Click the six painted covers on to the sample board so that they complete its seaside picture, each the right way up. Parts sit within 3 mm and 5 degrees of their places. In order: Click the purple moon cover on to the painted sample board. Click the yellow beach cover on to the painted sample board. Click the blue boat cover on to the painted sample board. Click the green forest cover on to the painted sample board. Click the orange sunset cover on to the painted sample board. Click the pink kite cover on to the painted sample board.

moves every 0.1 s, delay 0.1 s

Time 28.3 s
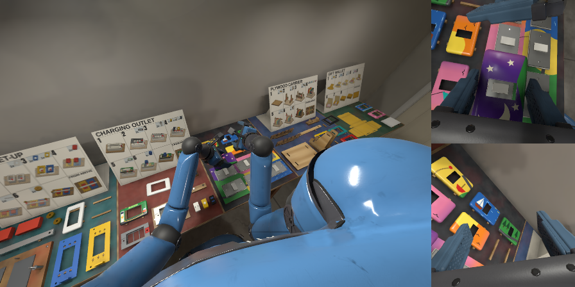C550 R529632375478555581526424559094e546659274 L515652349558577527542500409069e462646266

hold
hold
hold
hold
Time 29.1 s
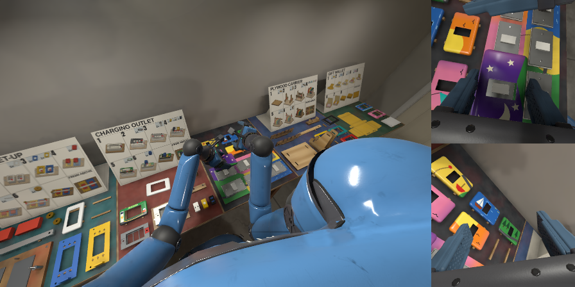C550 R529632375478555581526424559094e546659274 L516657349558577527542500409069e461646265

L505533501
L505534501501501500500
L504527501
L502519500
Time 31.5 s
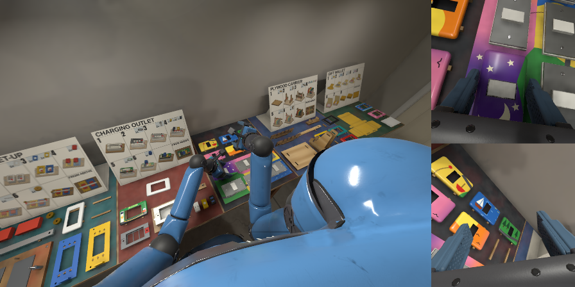C550 R529632375478555581526424559094e546659274 L519679349559576527542500409069e461650258

hold
hold
L500500500
L500501500500500500517
hold
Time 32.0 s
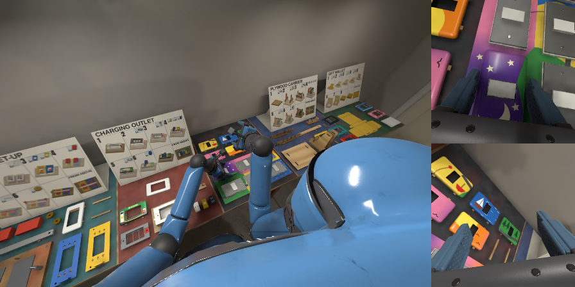C550 R529632375478555581526424559094e546659274 L519679349559576527542500409069e461650258

hold
hold
hold
hold
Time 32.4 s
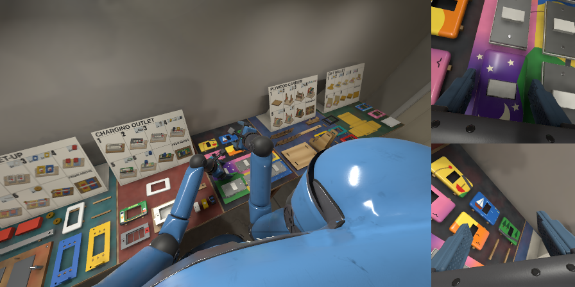C550 R529632375478555581526424559094e546659274 L519680349559576527542500409085e461650258

R499500500500500500492 L500498499
R495505504 L499489499
R489511508499499500500 L496479499
R480520513492494499500 L486470498501498500500
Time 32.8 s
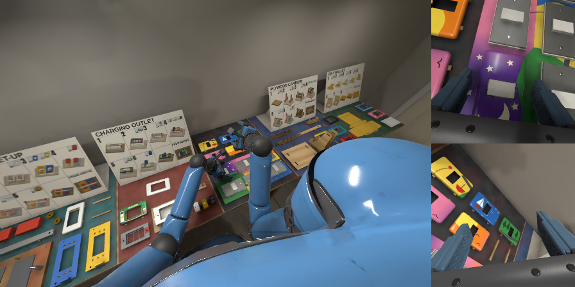C550 R528633376478555581526424559094e546659274 L518678349559576527542500409086e461650259

R473528517484488498500 L475467496502496501500
R469533518478482498500 L461474493503493501500
R467534517474477499500 L450482492505490502500
R466533515472475501500 L446487492506487502500
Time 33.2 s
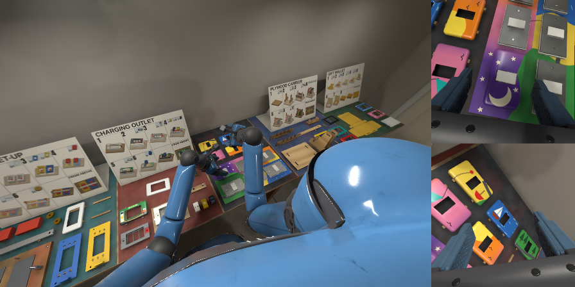C550 R517645383467571563513438577086e544656287 L508665347556576533547504412086e457651256

R467531514473476503500 L447488492506486503500
R471527513476479505500 L451489492506487503500
R475524512478481506500 L456490493505488503500
R478522511481483506500 L459492494505489503500
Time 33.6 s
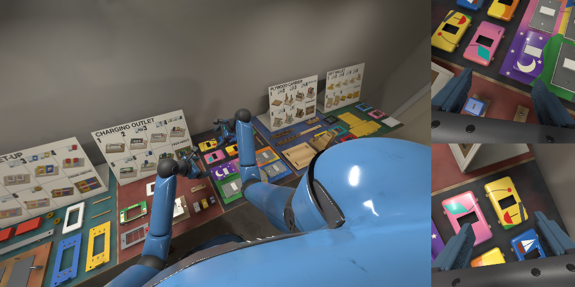C550 R503659389450585515483473595086e541647311 L485659343545574550563513424086e451656245

R480521510484487506500 L462493495504490503500
R482520509487490506500 L465492494504490503500
R483518509489491506500 L463491494504490503500
R485517509493495504500 L455490492504488504500
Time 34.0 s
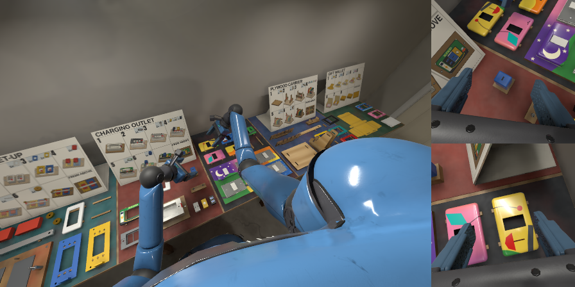C550 R494668394443580482464495593086e538635326 L468656341533572561574521436086e449657238

R488515508498498501500 L448488490505485505500
R494509504 L446487486505484505500
R498502501 L446486483505484505500
L446486481505484505500
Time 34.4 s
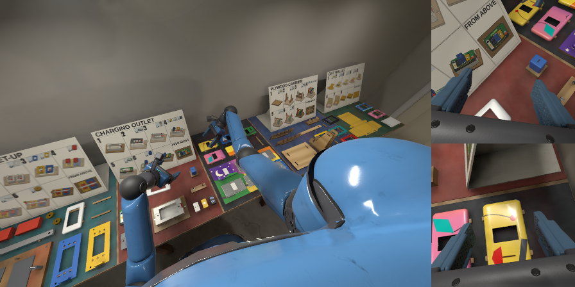C550 R489674397441576473459500591086e536627334 L447651336515569571584530454086e447658231

L447486480505484506500
L447485479504484506500
L447486478504484506500
L447486478504483506500
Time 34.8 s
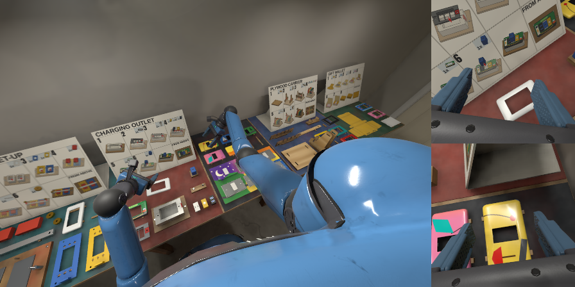C550 R489674397441577474459500591086e536627334 L423644327492563577589539477086e447659225

L447485477503483506500
L447485477503484506500
L448486478502486506500
L452486479501490505500
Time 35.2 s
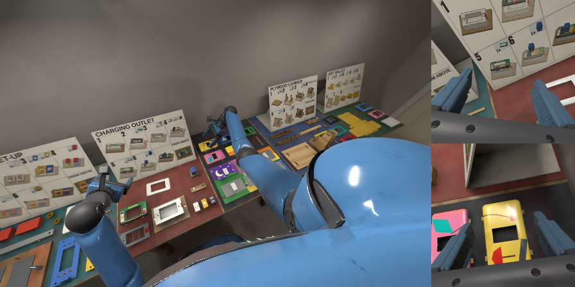C550 R489674397441577474459500591086e536627334 L400638317469558575588547501086e447659223

L458488481501494503500
L468491486
L480494491
L491497495500499500500
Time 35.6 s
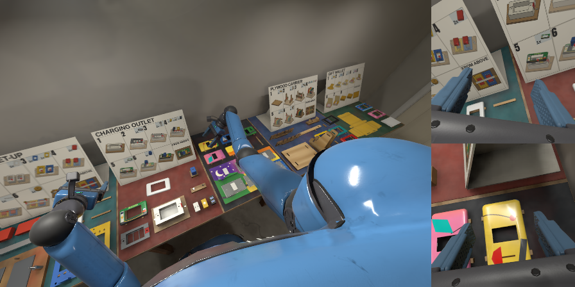C550 R489674397441577474459500591086e536627333 L382633309459555573586551510086e444659226

hold
hold
hold
R500508499
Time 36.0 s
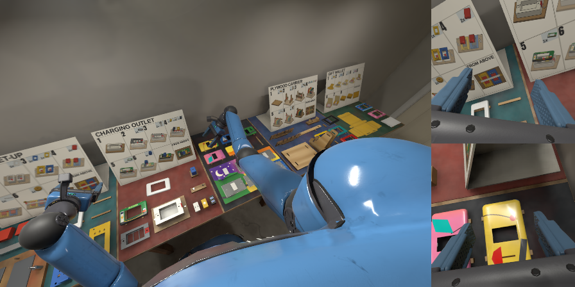C550 R489674397441577474459500591086e536627333 L380632308458555572585551511086e442659227

R500516498499500500500
R501518498
R501514499
R500507500
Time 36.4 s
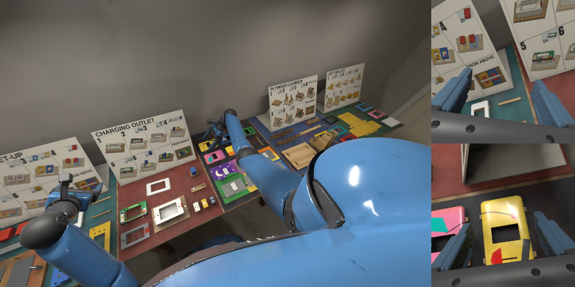C550 R489680396441576473459501591086e536627334 L380632308458555572585551511086e443659227

R500502500
hold
R500500500500500500470
R500499500
hold
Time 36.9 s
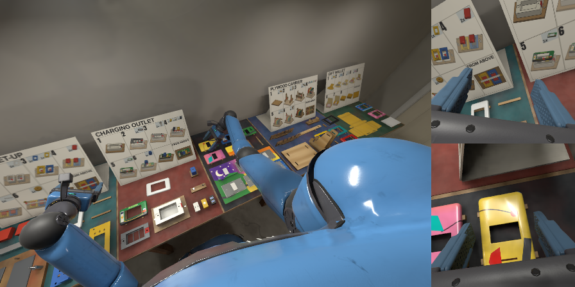C550 R489682397441576473459501591086e536627334 L380632308458555572585551511086e443659227

hold
hold
hold
hold
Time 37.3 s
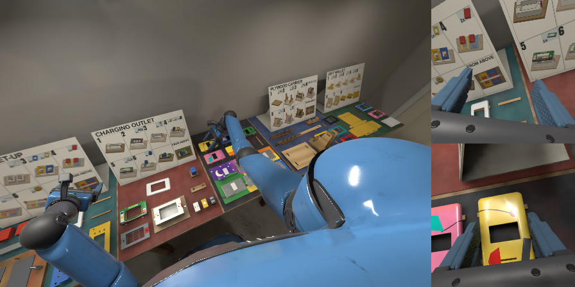C550 R489682396441576473459501591069e536627334 L380632308458555572585551511086e443659227

hold
R500491500
R501481500502498500500
R502469499507492499500
R505463497513485497500
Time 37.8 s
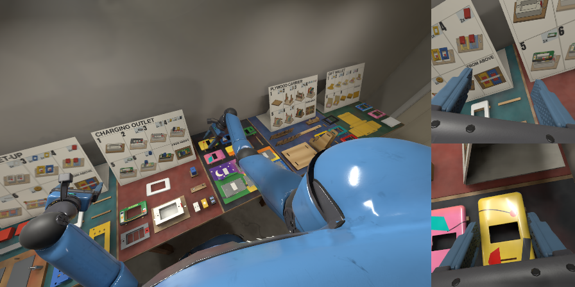C550 R489676396442577474457498590069e536627333 L380632308458555572585551511086e443659227

R510468493520480496500
R513478490525477497500
R517487488528477496500
R519494487530478495500
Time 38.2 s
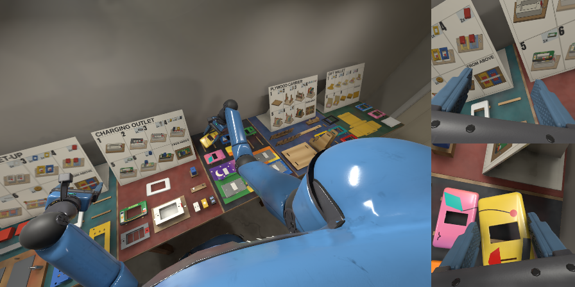C550 R494664394453587486432474568069e536633328 L380632308458555572585551511086e443659227

R521498485529477494500
R521500484526475491500
R521501484524474488500
R521501485523474485500
